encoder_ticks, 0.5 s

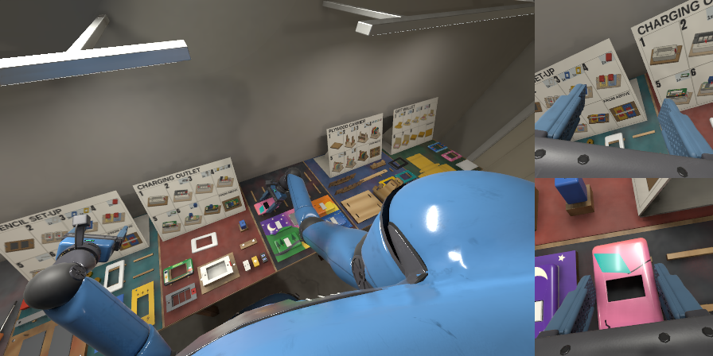R joints 18 25 58 37 -96 71, 556 -229 39, 0 64 -77, 100 1 1, 69. L joints 20 0 144 12 -88 134, 503 321 345, 83 8 -55, -25 -82 -51, 86. Torso joints 731. Base. Camera 101 -32 853, 58 -26 -77, -41 -91 0
2254,2336,2713,2474,953,2856,69,2278,2046,3688,2186,1045,3574,86,731,0,0,2048

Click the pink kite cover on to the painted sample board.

2216,2303,2897,2323,837,2556,56,2277,2046,3688,2186,1045,3574,86,731,0,0,2048
